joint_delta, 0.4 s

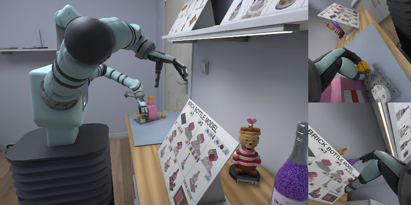R joints 122 87 -81 135 -148 124 -142, 413 -265 383, 16 -27 -95, 93 -27 24, 81, tips 13 -10 103, 18 89 104, 3 89 105. L joints 38 89 -52 116 122 -47 -37, 388 288 63, 1 -1 -100, -34 94 -1, 28, tips 13 -19 105, 17 -59 105, 4 -60 105. Torso joints 269. Base. Camera 228 -883 504, 19 94 -29, 98 -20 -2

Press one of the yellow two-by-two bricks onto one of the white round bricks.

Rt500500500 L499498500497500500498485t500495499i500503499m500502500
